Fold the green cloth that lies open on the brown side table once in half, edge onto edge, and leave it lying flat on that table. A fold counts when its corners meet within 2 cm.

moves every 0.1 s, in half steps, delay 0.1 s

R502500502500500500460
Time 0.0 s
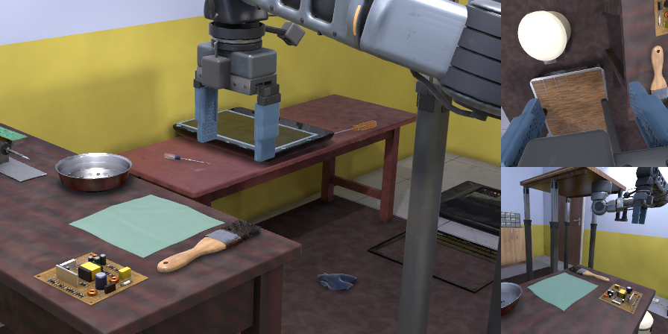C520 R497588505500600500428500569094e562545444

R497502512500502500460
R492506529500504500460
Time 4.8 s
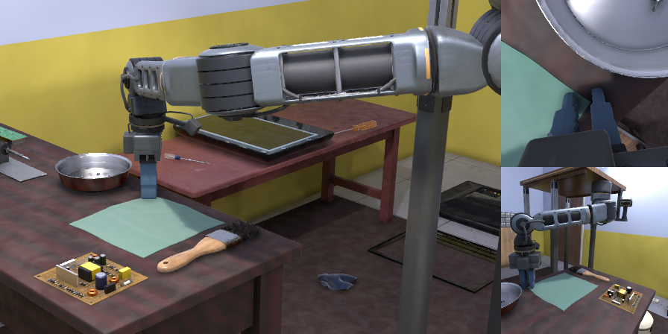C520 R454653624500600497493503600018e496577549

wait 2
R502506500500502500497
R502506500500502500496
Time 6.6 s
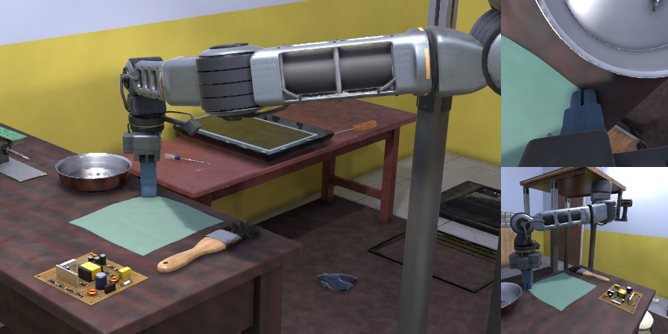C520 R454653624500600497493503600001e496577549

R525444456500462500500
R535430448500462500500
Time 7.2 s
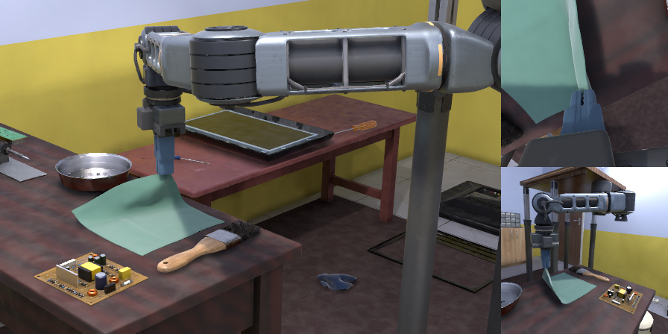C520 R465634608500600497454503589001e495566526

R585516460500462498500
R578546463500462498500
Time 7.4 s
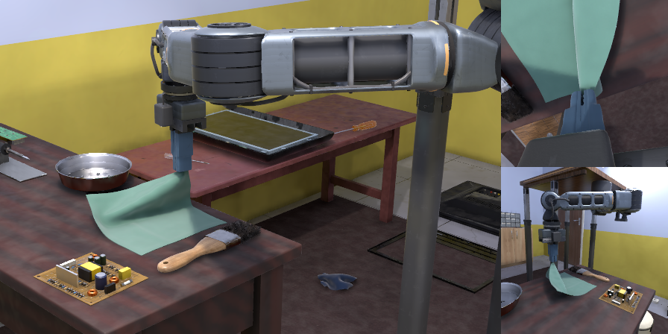C520 R476632602501600498439502579001e497565515

R560560468500464498500
R544562471500464498500e512542469
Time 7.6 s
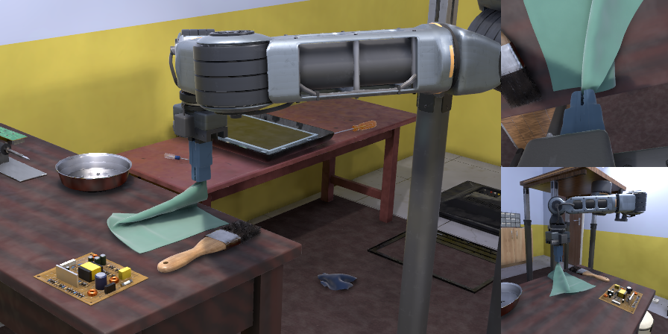C520 R482636599502600498430503572001e497567513

R529554478498462500500e510540477
R517542485498462500500
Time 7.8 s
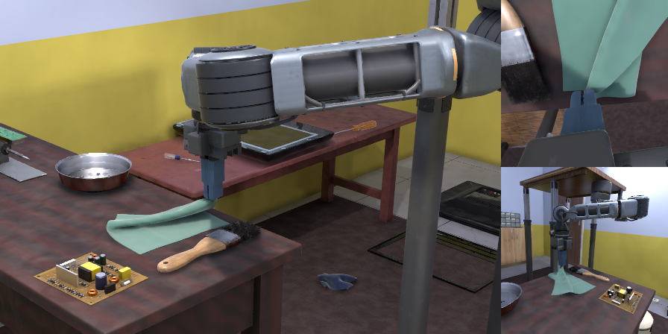C520 R487643596503600498421503561001e499571509

R509528491500462500500
R504516496500466500500
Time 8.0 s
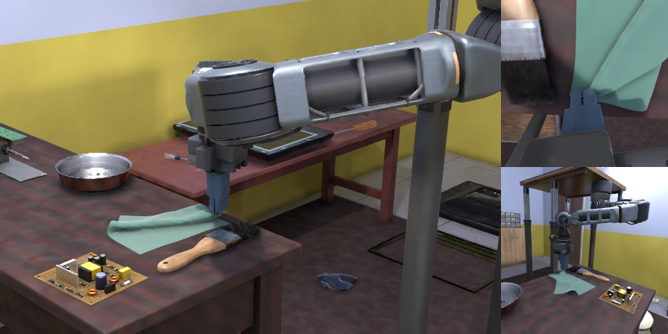C520 R489648594503600498413503549001e500575508

R502508500500480500500
hold
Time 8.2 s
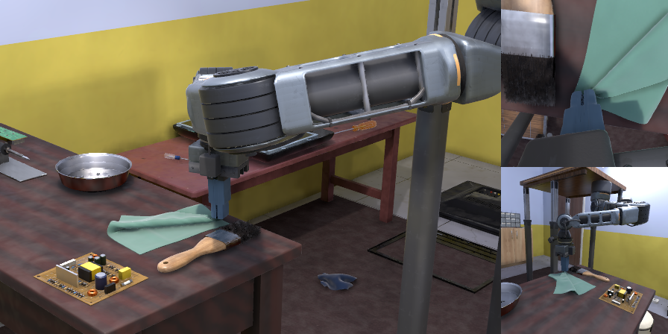C520 R489650593503600498407503537001e500577507

hold
R502500500500500500500
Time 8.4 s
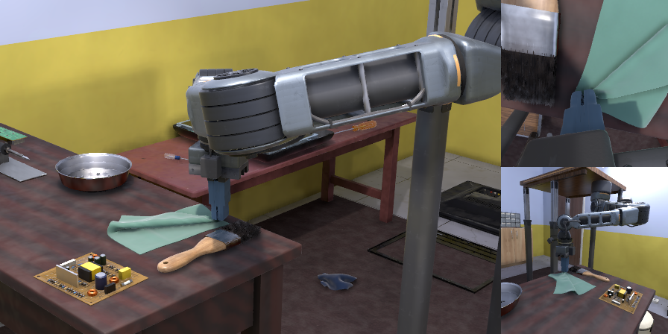C520 R489650593503600499406503534001e500577507

R500500500500500500517
R500500502
hold
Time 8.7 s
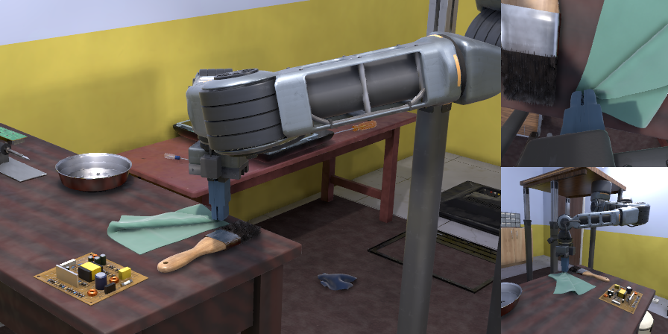C520 R489650593503600499406503534001e500577507

hold
hold
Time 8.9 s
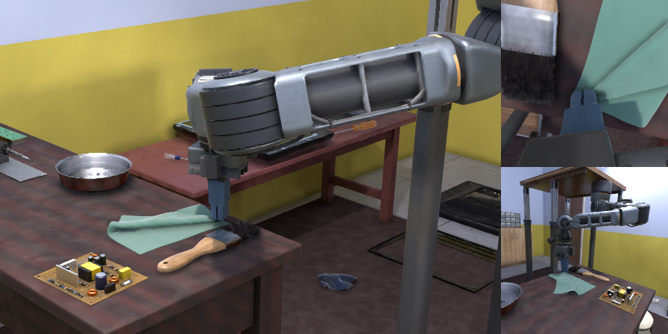C520 R489650593503600499406503534007e500577507

hold
R502498500
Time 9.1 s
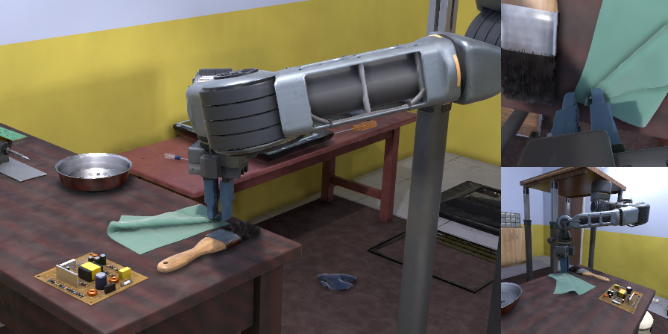C520 R489650593503600499406503534018e500577507

R500486500500504500500
R492472501500508500500
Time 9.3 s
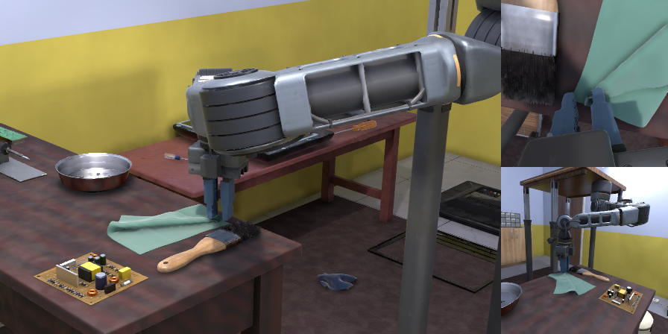C520 R489650593503600499406503534018e500577507

R476458502500512502500
R456452505500516502500
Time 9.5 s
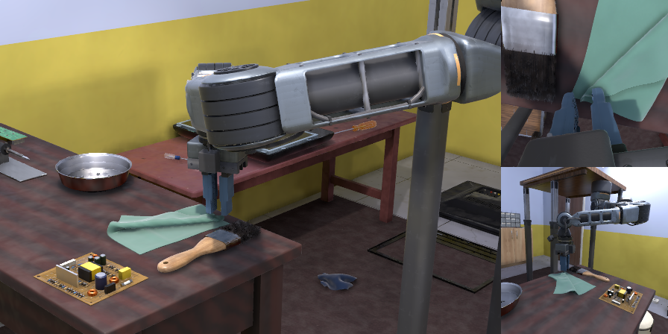C520 R488647593503600499407503537018e500575507

R432456509502520500500
R417466512502522500500
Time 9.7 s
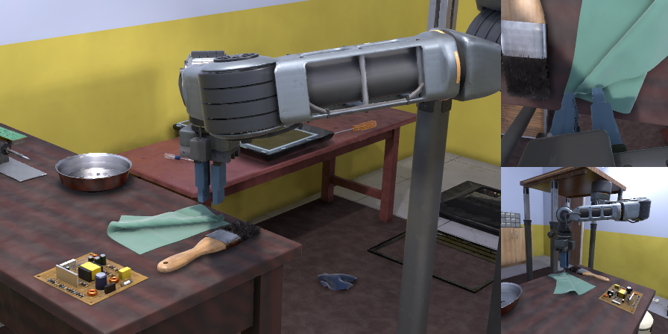C520 R484641594502600499409503542018e499571507

R411480512500524502500
R407492512500524502500
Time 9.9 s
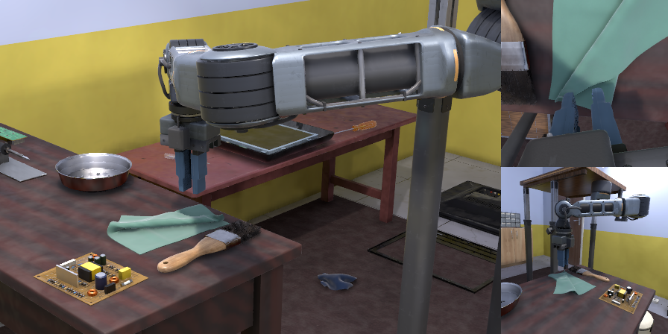C520 R474637595503600499413503550018e498569510

R405504512500522502500
R411514512500522504500
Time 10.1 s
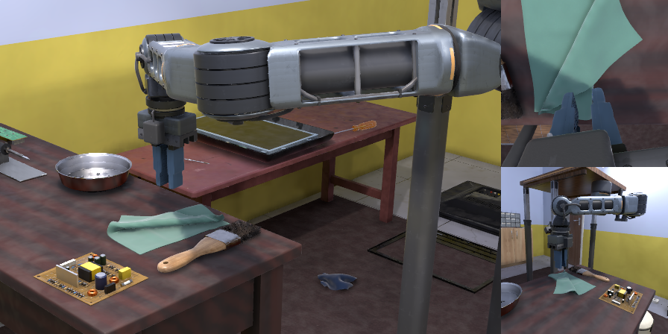C520 R464636596502600499419502558018e497568515

R425528511502520504500
R444536508502518504500
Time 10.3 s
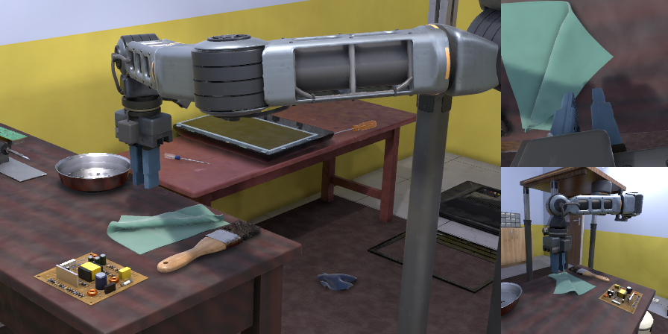C520 R451638598501600499425501566018e496569522

R468536506500512502500
R486530503500508502500
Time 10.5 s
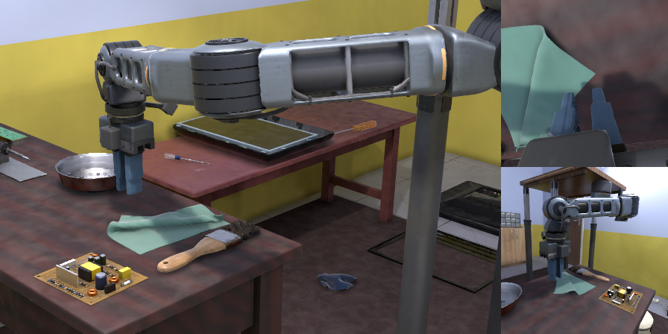C520 R446642598501600500429501571018e495572526

R496518500
hold
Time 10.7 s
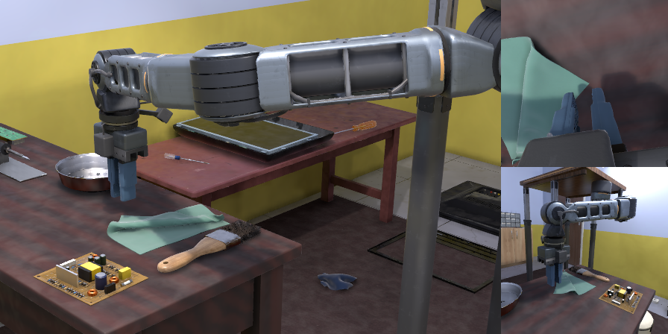C520 R445644599501600500431501572018e495572526

hold
hold
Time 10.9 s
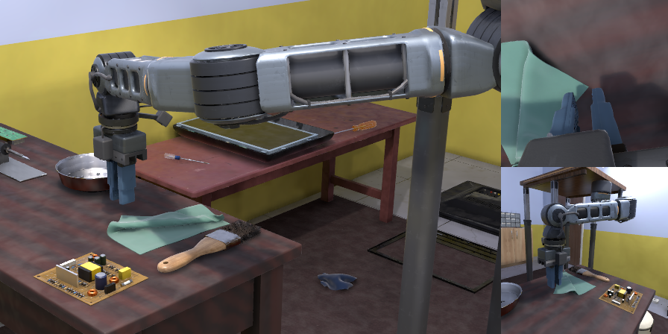C520 R445645599500600500431500572018e495573526

R502510502498498500500
R504526500496494498500
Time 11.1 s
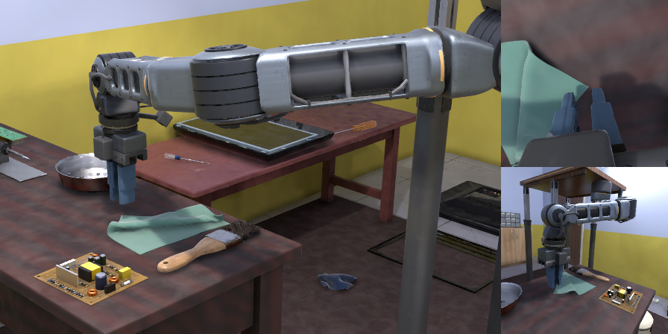C520 R445646599500600500431501572018e495573526

R504538500496492496500
R504538500498492498500
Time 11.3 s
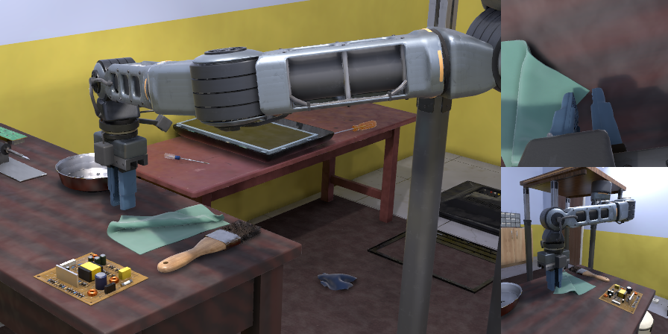C520 R445649598502600498429502570018e495574527

R504528502498496500500
R502516500
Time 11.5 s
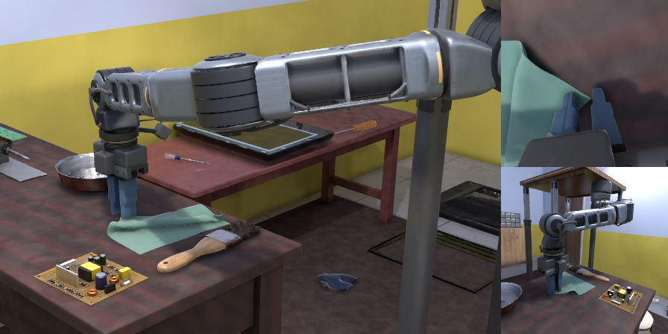C520 R445653598502600498427503568018e496577529

R502512500
R502510500
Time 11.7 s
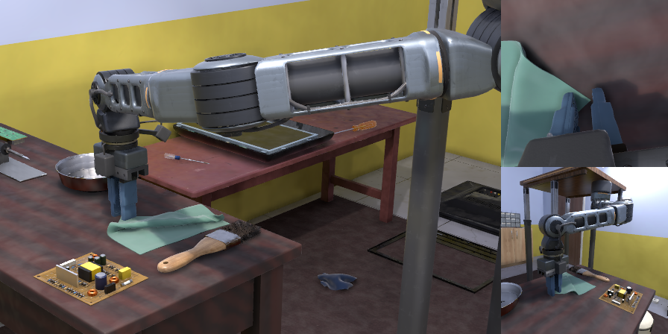C520 R445653598502600497427504568018e496577529

R502508500
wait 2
R502508500500500500497
R502506500500500500496
hold
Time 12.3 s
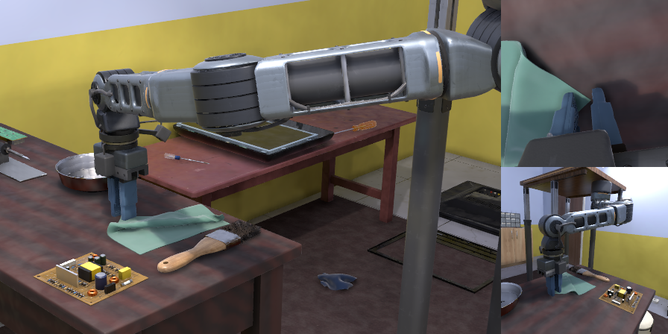C520 R445653598503600497427504568018e496577529

R502506500500500502497
hold
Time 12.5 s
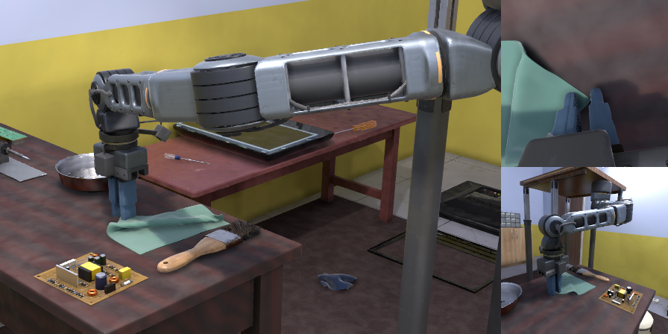C520 R445653598503600497427504568015e496577529

R500506502502500500497
hold
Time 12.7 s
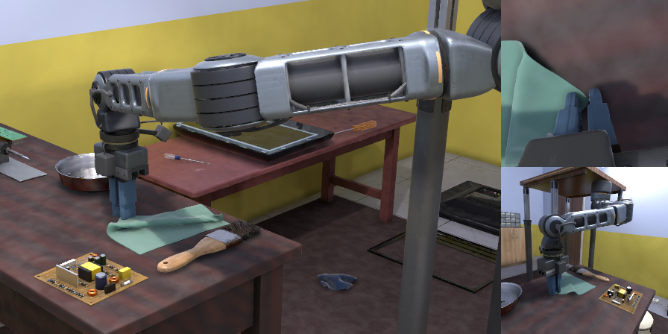C520 R445653598502600497427504568009e496577529

R502506500500500500497
hold
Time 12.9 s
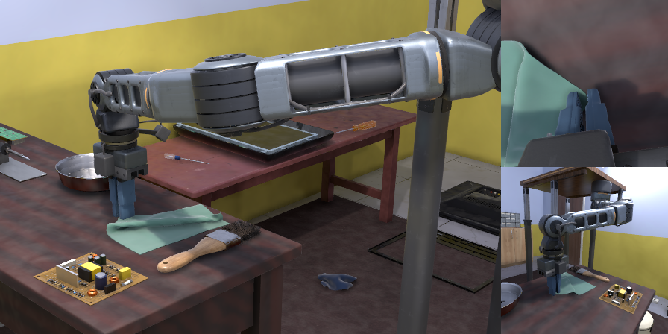C520 R445653599503600498427504568009e496577529

R502506500500500502497
hold
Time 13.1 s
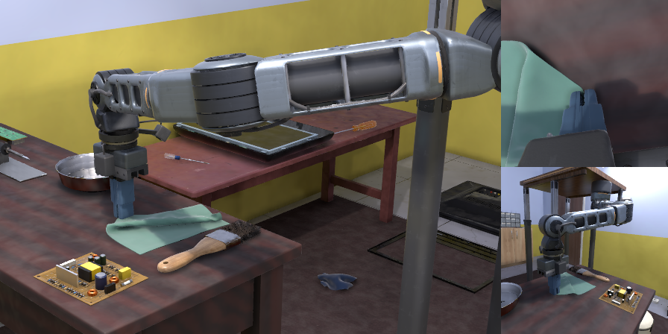C520 R445653598503600497427504568003e496577529

R502504500500500500500
hold
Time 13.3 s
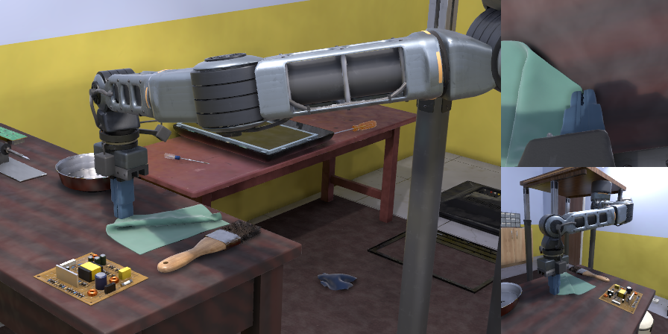C520 R445653598502600497427503568001e496577529

hold
R507476491500512500508
R515450481500524500500
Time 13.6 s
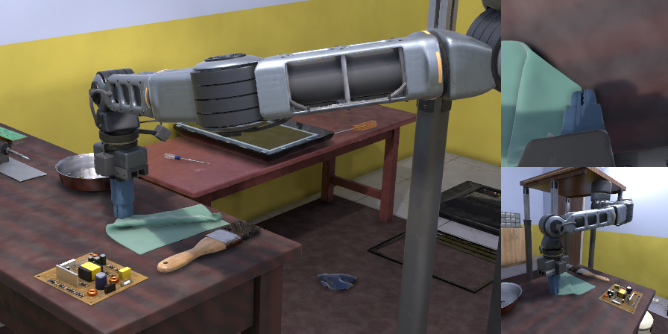C520 R445652598502600497428504569001e496575528

R520432473502528500500
R526428464502528500500
